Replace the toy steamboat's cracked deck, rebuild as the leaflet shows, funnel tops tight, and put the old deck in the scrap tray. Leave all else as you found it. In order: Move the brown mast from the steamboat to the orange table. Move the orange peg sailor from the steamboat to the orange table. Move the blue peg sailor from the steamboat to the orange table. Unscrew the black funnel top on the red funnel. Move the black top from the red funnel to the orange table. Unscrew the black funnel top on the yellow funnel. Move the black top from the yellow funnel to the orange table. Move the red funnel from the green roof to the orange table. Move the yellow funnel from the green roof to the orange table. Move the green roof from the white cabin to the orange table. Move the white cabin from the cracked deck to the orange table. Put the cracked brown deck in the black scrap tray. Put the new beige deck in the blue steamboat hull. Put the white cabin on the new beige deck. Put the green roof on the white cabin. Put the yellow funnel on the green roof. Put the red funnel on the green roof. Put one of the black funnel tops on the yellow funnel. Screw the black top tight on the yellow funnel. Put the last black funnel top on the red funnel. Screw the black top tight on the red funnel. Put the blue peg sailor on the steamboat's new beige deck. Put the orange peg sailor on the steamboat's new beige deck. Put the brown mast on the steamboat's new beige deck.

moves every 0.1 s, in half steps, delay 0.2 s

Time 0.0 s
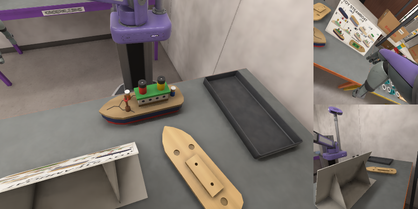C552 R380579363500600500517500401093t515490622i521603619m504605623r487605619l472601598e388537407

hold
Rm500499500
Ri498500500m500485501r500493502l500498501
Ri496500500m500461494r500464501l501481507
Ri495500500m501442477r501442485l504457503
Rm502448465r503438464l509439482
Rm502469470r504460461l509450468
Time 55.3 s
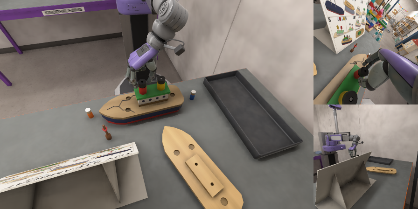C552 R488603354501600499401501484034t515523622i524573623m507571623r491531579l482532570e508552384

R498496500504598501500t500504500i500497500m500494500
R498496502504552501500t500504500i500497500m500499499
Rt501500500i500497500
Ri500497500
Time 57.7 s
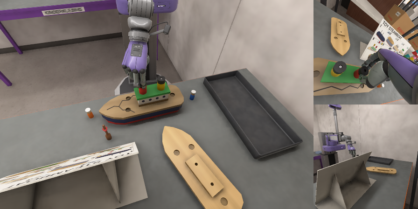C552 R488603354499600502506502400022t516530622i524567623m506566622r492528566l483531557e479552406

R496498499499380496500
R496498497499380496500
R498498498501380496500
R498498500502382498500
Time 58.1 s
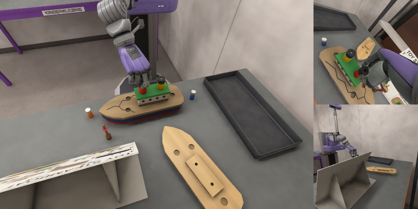C552 R488603354499600500576501435021t515530622i524567623m506566623r492528565l483531557e465552392

R498498500502380498500
R498498500502382498500
R498498500502380498500
R500498500502386500500t501509497i499494499m500495498
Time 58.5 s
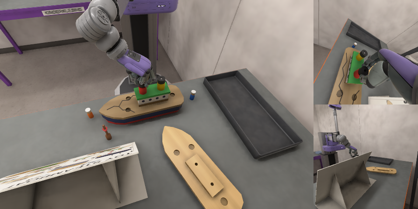C552 R488603354499600499599501511021t514530622i524567623m506566623r492528565l483531557e463552370

R498496500502422500500t500503499i500498499m500498499r500500499l501500500
R498496500502462500500t500499500i500501500m500501500r500500501l501500500
R498498502502494500500r499500500l500500501
R498498502502514500500t500499500m500501500r500500499l500500501
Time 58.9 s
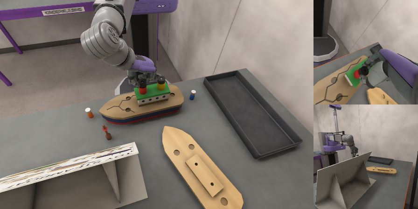C552 R488603353500600499573500568023t514530622i524568623m506567623r492528565l483531556e471552357

R498498502500542500500t500499500i500501500m500501500r500500499
R498498502500568500500t500497500i500503500m500503500
R497498504500594500500t500493500i500507500m500506500r500500503l500500504
R499498504500610500500t501494500r499501506l500500505
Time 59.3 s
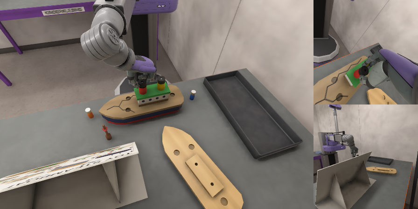C552 R488603353500600500583500555026t514528622i524569623m506569623r492528565l483531557e467552362

R499498504498620498500i500503500m501503500l499500509
R500496502498622498500l500500505
R500496502498624500500i500498500r500501503l500500506
R499498504498624500500r500501503l500500505
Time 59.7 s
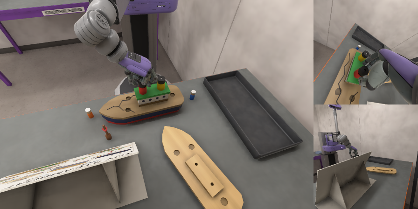C552 R488603354500600501599500484038t515522622i524575623m506574623r491529571l482531563e462552382

R499498504498622500500r500501503
R499498504498620502500r500501503l500501502
R500498502498620502500r500501503l501501502
R502498502496620501500
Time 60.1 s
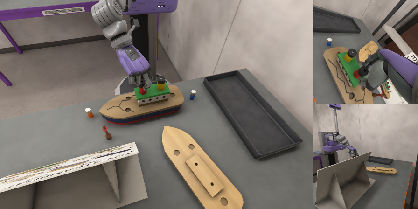C552 R487603354500600502554501416037t515522622i524573623m507574623r491530575l482531568e472552401

R502496500495622503500l500501502
R502496500497622504500l500501502
R500496498497620504500
R498498500500622502500
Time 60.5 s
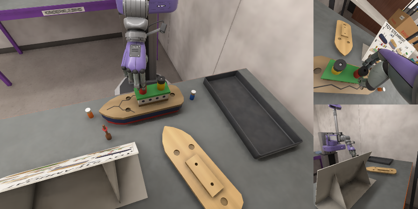C552 R488603354501600501474501403037t515522622i524573623m507574623r491531578l482532569e490552406

R498498500500622502500
R500498500501622504500t500502500m500498500
R500498500501622504500t500505500i499496500m500495500
R500498500502622502500
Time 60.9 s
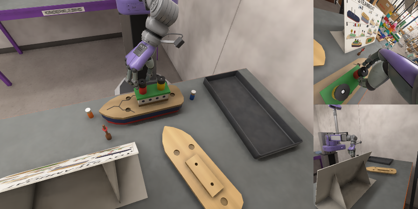C552 R487603354502600500411501454037t515522622i524573623m507574623r491531579l482532570e505552392

R500498500502622500500t500504500i500496500m500495500
R498496500504614501500t500499500i500496500m500495500
R498496500504574501500i500496500m500495500
R498496502502532500500i500496500m500495500
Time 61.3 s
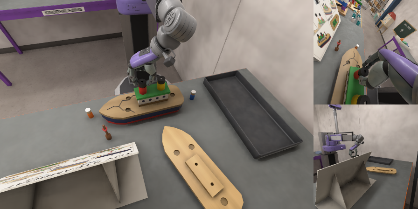C552 R488603354501600499406501535028t515526622i524569623m507568623r491531579l482532570e508552370

Ri500496500m499500500
Ri500496500
hold
Rt501506499i500498500m500495499r500500498l501500500
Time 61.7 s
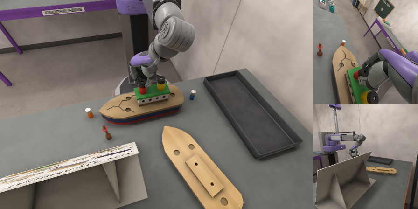C552 R488603354500600499417500556027t515524622i524565623m506567624r491531579l482532570e507552366

Rt501511498i499496499m500492498r500499496l501500497
R500500502t501515496i499494498m500490497l501499496
Rt501508498i499496499m500494498r500499496l501499496
Ri499496499m500494498r500499496l501499496
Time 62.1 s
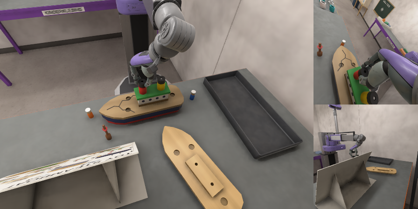C552 R488603354500600500417500556023t515527622i524564623m506565623r492531576l483532568e507552366

Rr500499496l501500496
Rr500499496l501500496
Rr500499496l501500496
R500498502500476500500t501513496i499493498m500491497r500499496l501500496
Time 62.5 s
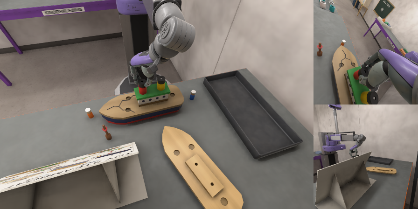C552 R488603354500600500417500556023t515527622i524564623m506565623r492530572l483531563e507552366

R500500502500432500500t501518494i499490498m500489496r500499496
R500498502500398500500t501519493i499490497m500488495r500499496l500500497
R500498502500382500500r500500496
R500498500498382500500m499488495r500500496
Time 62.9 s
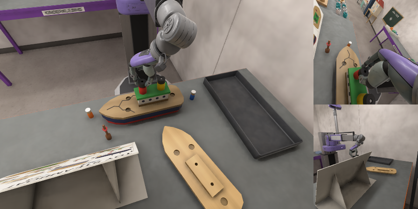C552 R488603354501600500402500520021t516528621i524564623m506565623r492529568l484531558e509552376

R500498502498380500500i498491498
R500498502498380500500
R500498502498380500500
R500498502498380500500
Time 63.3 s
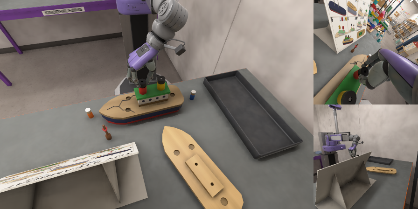C552 R488603354500600501418501443021t517528621i524564623m506565623r492528565l483531557e502552396

R499498504496382499500t499518494r500500498
R499498504496382497500
R497498504498382498500
R498498502498382498500
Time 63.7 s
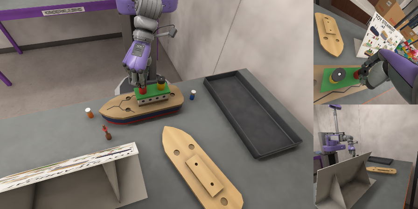C552 R488603354500600501485501401021t516529621i524564623m505565623r492528565l483531556e486552406

R498498502498382498500
R498498502498382498500
R498498502500380498500
R498498502500380498500t498517494
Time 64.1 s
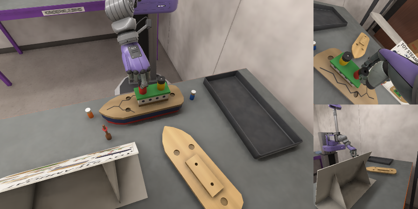C552 R488603354499600500561501421021t516529621i524563623m506565623r492528564l483531556e470552399

R498498502501380496500
R498498500503380496500
R498498500502380498500
R498498500502380500500
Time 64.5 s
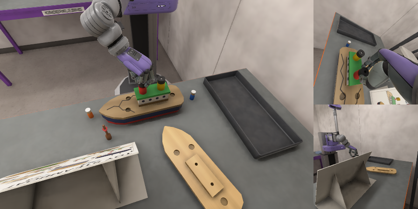C552 R488603354500600499600500491021t515528621i524563623m506565623r492528564l483531556e463552378

R498498500502382500500
R498498500502404500500t499509497i499496499m500494498r500500499
R498498500502444498500t501500500i500501500m500499500r500500501
R498498500502480500500t500499500m500501500r499500500
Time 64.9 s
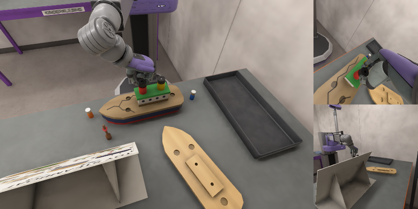C552 R488603354500600499578501563021t515528621i524563623m506565623r492528564l483531556e470552360

R500498500502504500500m500501500r500500499
R500500500500528500500t499499500i500501500m500501500r500500499
R498500500500554500500t499499500m500501500
R498498502500578500500t499495500i500505500m500505500r500500501
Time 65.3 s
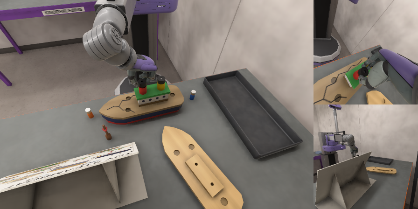C552 R488603354500600500577500564025t516526622i524565623m506567623r492528565l483531557e470552359

R498498502500596500500t499494500i499508500m500507500r499501506l500500502
R499498504498606500500t500496500l499500508
R499498504498610500500i500504500m501503499l499500506
R499496504498610500500r500502507l500501509
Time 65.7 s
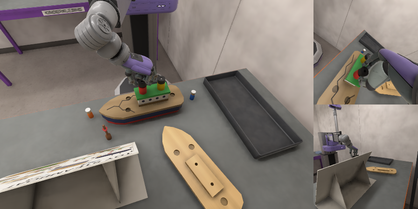C552 R488603354499600501600501508037t515521622i523573623m506573623r492529569l483531559e463552373

R498498502498610500500r500501503l500501504
R498498502498610500500r500501503
R500498502498610500500r500501503l500501502
R499498504498610502500
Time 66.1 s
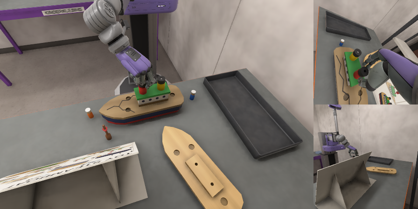C552 R488603354500600501578501437038t515521621i524574623m507574623r492530575l482531566e466552393

R499498504498610502500l500501504
R500498502498610502500
R502498500498610502500
R502498500497610504500
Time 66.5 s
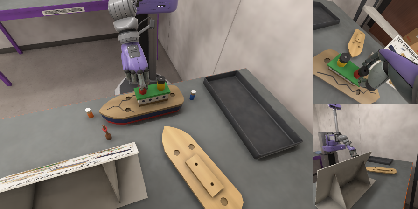C552 R488603354501600502513502401038t515521622i524574623m507574623r492531578l482532569e479552406

R500498500497610504500l500500501
R498498500499610504500
R498498500499610504500
R498498500501610504500t500503500i500496500m500497500
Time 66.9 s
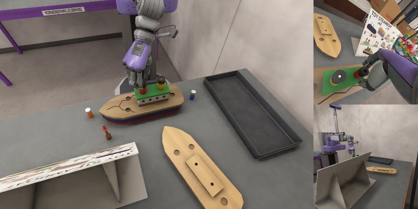C552 R488603354502600500442501419038t515521622i524574623m507574623r492531578l482532570e496552403

R498498500502612502500t500504500i500495500m500496500
R500498500502610502500i500495500m500496500
R498498502502610502500t500504500i500495500m500496500
R500496502504588503500i500495500m500496500
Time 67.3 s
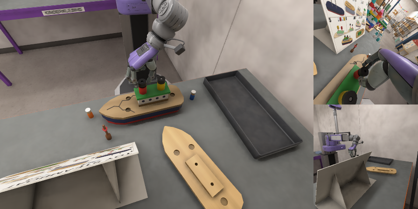C552 R488603354501600499402501481031t515524621i524569623m507570622r492531578l482532570e507552388

R500496500504548501500t500503501i500495500m500496501
Rt500503500i500499500m500496500
R497498504502502500500t500504500m500501500
Rt500503499i499495499m500497499
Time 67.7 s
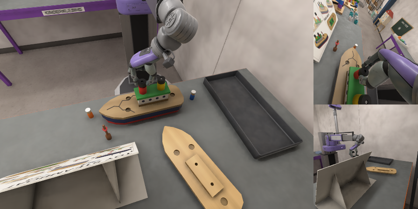C552 R488603354500600500402501521025t515527622i524566623m507567624r492531578l482532570e509552376

R498498502500492500500t500511497i498491499m499493498r500499497l501500498
R498496502500454500500t501518493i498487497m499489496r500499496l501499496
R500496502500414500500t501518494l502499496
R499496504500388500500t501519493r500499496l502499496
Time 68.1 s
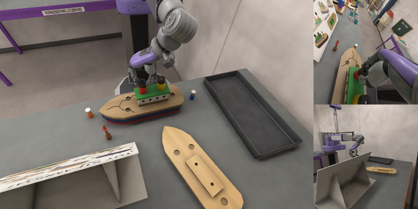C552 R488603354500600500400500510022t516528622i524564623m506566623r492531576l482532568e509552379

R499494504498382500500t501520492i498488497m500490496r500499496l502500496
R499494504498380500500r500499496l501499496
R497496504498380500500t501520493r500499496l501499496
R497496504498380500500r500499496l500499496
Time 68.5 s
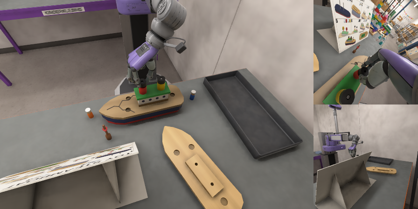C552 R488603354500600501423501437021t516529621i524564623m506565623r492530572l484531563e501552398

R497494504498380498500
R497494504498382498500t500519493r500499496
R495494503496382497500r500499496l500501498
R495496503496382497500
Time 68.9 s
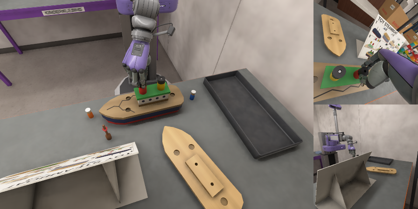C552 R488603354499600502493502400021t516530621i524565623m506566623r492529569l484530559e484551406

R496496501498380498500
R496494501500380498500r500500497
R496494501500380498500
R498494502501380496500
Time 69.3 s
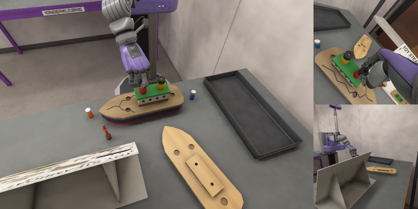C552 R488602354499600500568501427021t516530621i524565623m506566623r492528566l483531557e468551397

R498494502501382496500
R498494500500382498500
R498494500502380500500
R498494500502380500500
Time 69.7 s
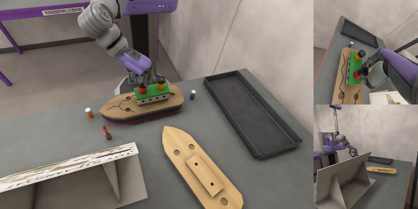C552 R488602354500600499600500499021t515529621i524564623m506566623r492528565l483531557e462551376

R498496500502388498500
R498496500502426498500
R500494500
hold
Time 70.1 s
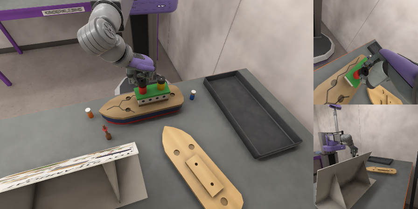C552 R488602354501600499577500564020t515530621i524564623m506566623r492528565l483531557e469551359

R498496502
hold
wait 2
R500494502500522500500
R500490502500548500500
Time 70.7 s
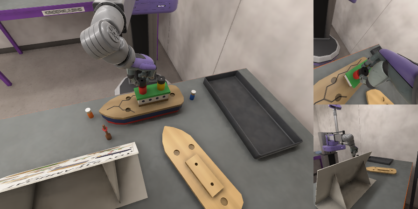C552 R488602354501600500575500566020t515530621i524564623m506566623r492528565l483531557e470551358

R498486502500578500500
R498484502500596500500
R498482502500604500500
R499482504498608500500
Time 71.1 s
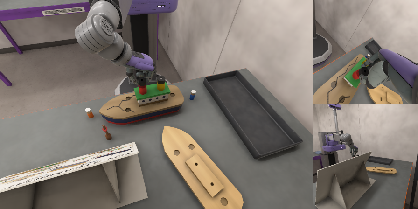C552 R488600354500600500594500534020t515530621i524564623m506566623r492528565l483531557e464549368

R499478504498602500500
R490476500498592500500
R453484490498570500500
R416498482498548500500
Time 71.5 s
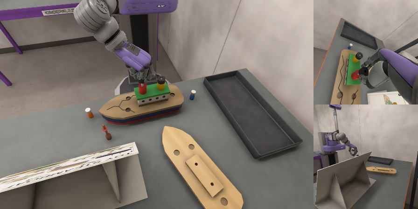C552 R488596354500600501593501464020t515530621i524564623m506566623r492528565l483531557e463546387

R394520477498534500500
R390536476498528502500
R390548476500528502500
R392552479500528502500
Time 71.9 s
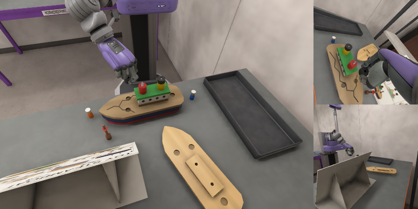C552 R471598350501600500577500436020t515530621i524564623m506566623r492528565l483531557e450549390

R396554477500528502500
R396556477500528502500
R396556477500528502500
R398558477500528502500
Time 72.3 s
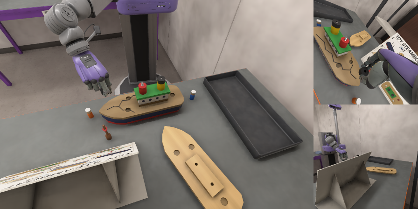C552 R450608345501600500563500422020t514530621i524564623m506566623r492528565l483531557e435558388

R400560478498526502500i497487496r500501498
R400564480500526502500
R404568480500526502500
R410570479500524502500
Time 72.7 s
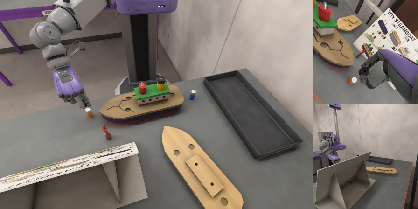C552 R430620341501600500547500412020t514529621i524564623m506566623r492528564l483531557e421568386

R426572484500520502500
R445568489500516502500
R472552496
R490534498
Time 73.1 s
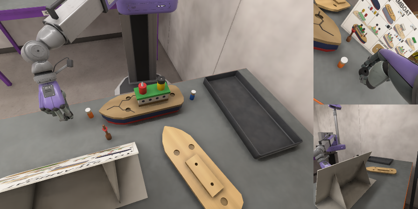C552 R413634337501600500533500405020t514529621i524564623m505566623r492529564l483531557e411580384

R500516500
hold
hold
R500498502
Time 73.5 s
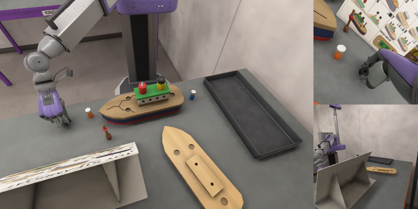C552 R411641337500600500530500405020t514529621i524564623m505566623r492529564l483531557e410584384

hold
Rt503519493i498487497
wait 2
R500500502498500500500
R500504502t503514495i497490497m500492497
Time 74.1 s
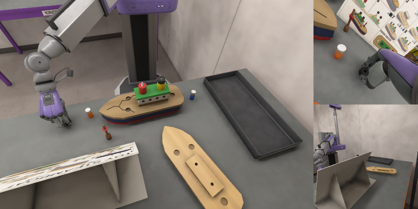C552 R411641337500600500530500405020t514529621i525564623m505566623r492529564l483531557e410584384

R500504502t501505499i499497499m500497499r500500499
R500504500t499500500i500501500m500501500r500500501
Rt499500500r499500500
Rt499500500i500501500m500501500r500500499
